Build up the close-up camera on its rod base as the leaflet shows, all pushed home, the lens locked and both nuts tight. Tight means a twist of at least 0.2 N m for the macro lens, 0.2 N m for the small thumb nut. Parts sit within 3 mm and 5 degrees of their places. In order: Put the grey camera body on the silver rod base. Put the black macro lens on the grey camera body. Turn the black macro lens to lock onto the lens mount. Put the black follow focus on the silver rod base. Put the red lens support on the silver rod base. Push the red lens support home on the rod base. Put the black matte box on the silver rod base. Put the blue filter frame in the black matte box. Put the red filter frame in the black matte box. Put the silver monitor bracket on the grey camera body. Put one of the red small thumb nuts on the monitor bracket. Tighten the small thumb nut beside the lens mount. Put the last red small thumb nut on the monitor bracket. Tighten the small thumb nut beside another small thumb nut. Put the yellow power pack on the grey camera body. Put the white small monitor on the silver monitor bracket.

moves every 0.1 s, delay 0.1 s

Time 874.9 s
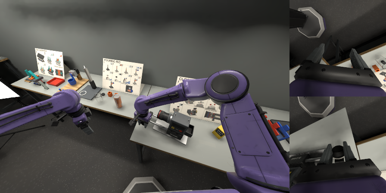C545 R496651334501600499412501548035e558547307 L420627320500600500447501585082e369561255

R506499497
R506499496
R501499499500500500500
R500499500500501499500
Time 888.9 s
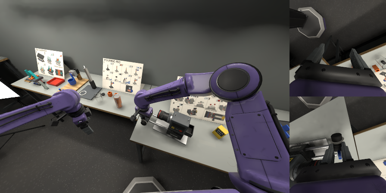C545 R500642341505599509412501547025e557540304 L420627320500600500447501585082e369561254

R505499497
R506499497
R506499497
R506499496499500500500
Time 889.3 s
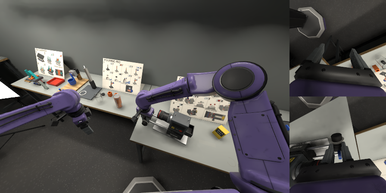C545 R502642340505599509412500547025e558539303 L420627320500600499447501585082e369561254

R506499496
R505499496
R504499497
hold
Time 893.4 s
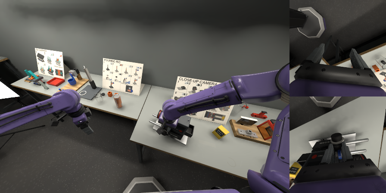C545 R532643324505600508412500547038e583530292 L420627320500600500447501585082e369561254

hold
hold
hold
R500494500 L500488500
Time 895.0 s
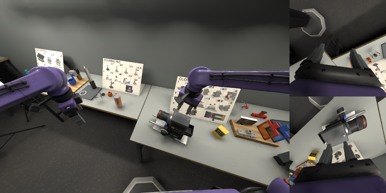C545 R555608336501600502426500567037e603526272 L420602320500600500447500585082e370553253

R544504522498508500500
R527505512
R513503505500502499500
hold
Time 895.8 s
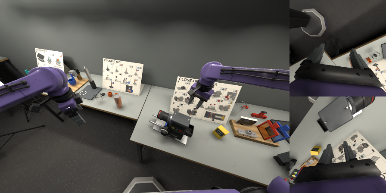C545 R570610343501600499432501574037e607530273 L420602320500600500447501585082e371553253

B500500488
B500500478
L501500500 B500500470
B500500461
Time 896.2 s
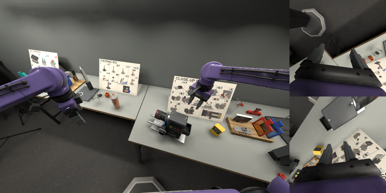C545 R570610343501600499432501574037e607530274 L420602320500600500447501585082e371553251

B500500453
R501500499 L501499500 B500500446
R501500499 L501499500 B500500440
B500500434
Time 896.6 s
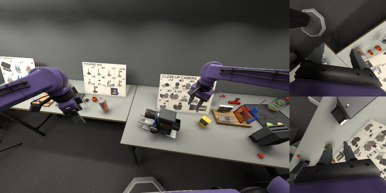C545 R570610343501600499432501574037e606530275 L420602320500600499447501585082e370553250

R501500500 L501500500 B500500429
B500500424
R501500500 L501500500 B500500420
R501500499500501500500 B500500418
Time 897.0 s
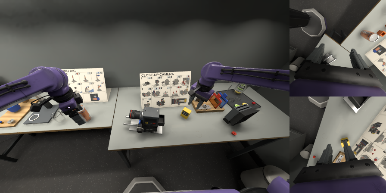C545 R570610343501600499432501574037e606530276 L421602320500600499447501585082e370553249

B500500417
B500500416
L500500500 B500500415
B500500416
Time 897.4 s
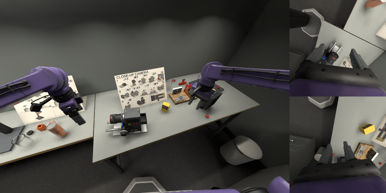C545 R570610343501600499433501574037e606530276 L421602320500600499447501585082e370553249

B500500419
B500500422
B500500426
B500500430
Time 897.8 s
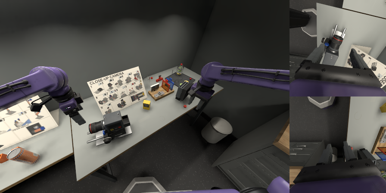C545 R570610343501600499433501574037e606530275 L421602320500600499447501585082e370552249

B500500436
B500500443
R499500500 B500500450
L499500499 B500500457
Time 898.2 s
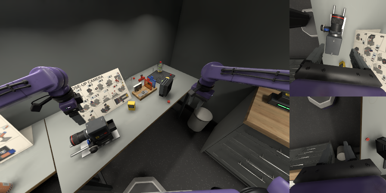C545 R570610343501600499433501574037e606530274 L421602320500600499447501585082e370552251

B500500465
R499499500 B500500474
R499499500500499500500 B500500483
R498499501 L498500499 B500500492
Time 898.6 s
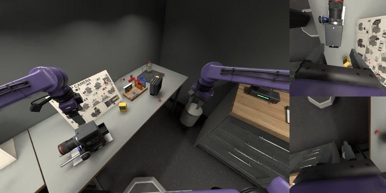C545 R570610343501600499433501574037e607530273 L421602320500600499447500585082e370553252

B504500495
B512500489
B523500479
R502503503 B534499468
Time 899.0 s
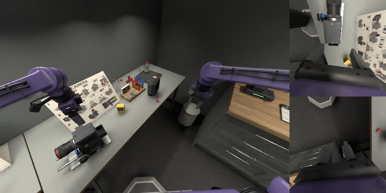C545 R570609344501600500432501574037e607530274 L420602320500600500447500585082e371553252

L502501506 B544498459
B552498451
L502500503 B559497447
B564497441
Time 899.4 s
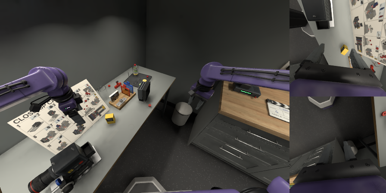C545 R570610343501600499432501574037e606530271 L420602320500600500447500585082e370553247

R501500500 B567496438
L502500501 B568496437
L502500501 B568496437
B566496440
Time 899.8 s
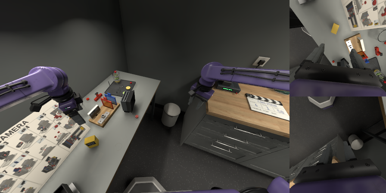C545 R570610343501600499432501574037e607530271 L421602320500600499447501585082e371553246

B561497444
B554497450
B547498457
B538498465
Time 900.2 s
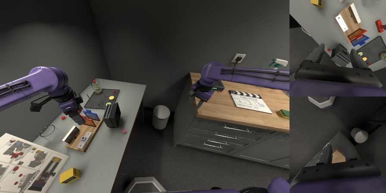C545 R570610343501600499432501574037e607530271 L421602320500600499447501585082e371552247

B528499476
R499498498 L499499497 B516499486
R498498498 L498499495
hold
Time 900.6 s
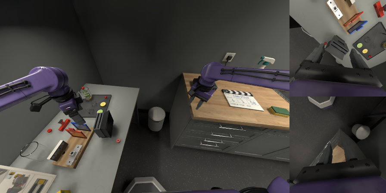C545 R570610343501600499432501574037e607530271 L420602320500600499447501585082e370552251

hold
L500499499
hold
hold
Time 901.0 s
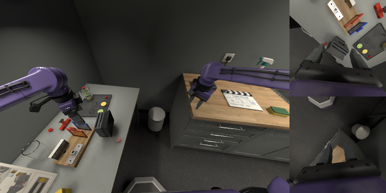C545 R570610343501600499432501574037e607530273 L420602320500600500447500585082e371553253

hold
hold
L490504502500490501474 B500500500
L478509507500479502500
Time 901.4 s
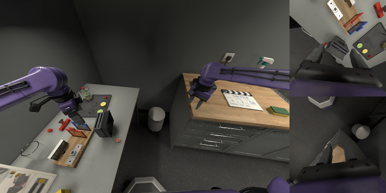C545 R570610343501600499432501574037e607530273 L420602320500600500446500584082e371553253

L462517514501464502500
L450522517502454503500
L443525519503447504500
L441526519503444504500e496512497
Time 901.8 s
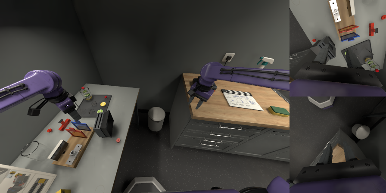C545 R570610343501600499432501574037e607530273 L406608325497600500415498552056e369556250

L441527520504444504500e497511499
L441528520504444504500
L441529520505444504500
L441530519506444504500
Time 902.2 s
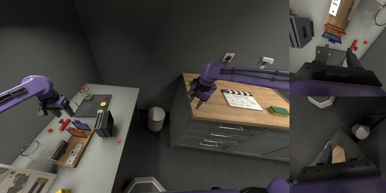C545 R570610343501600499432501574037e607530273 L385618332493600500402493484056e368559250

L443533519507445504500
L444535518508445504500e505499518
L447538518508445504500e506502522
L451540516509446504500
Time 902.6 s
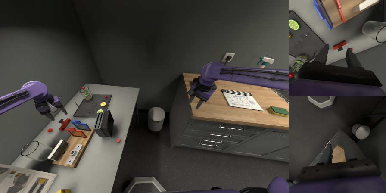C545 R570610343501600499432501574037e607530273 L364630339488599501435493424056e370558255

L463538512508454504500
L476532508507465503500
L488520504505480502500
hold
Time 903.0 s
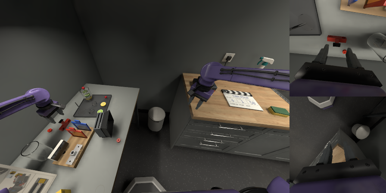C545 R570610343501600499432501574037e607530273 L352643342483599501484498401056e373559263

hold
hold
hold
L500510501
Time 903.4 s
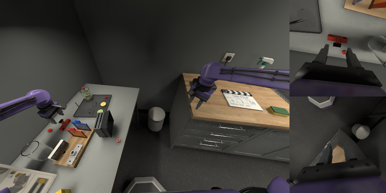C545 R570610343501600499432501574037e607530273 L351644343482598502488500401056e373560264

L500519502
L498525502
L497525502
L497520501
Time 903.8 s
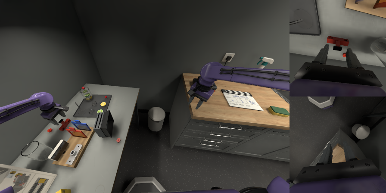C545 R570610343501600499432501574037e607530273 L351651343483598502488500401056e373561267

L498514500
L499507500
hold
hold
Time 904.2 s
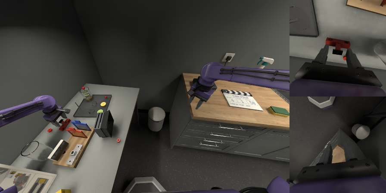C545 R570610343501600499432501574037e607530273 L350656343483598502488500401056e374563269

hold
L500500500500500499460
L500500500500499499460
L500500500500499500460e499503499
L500500500500500500490
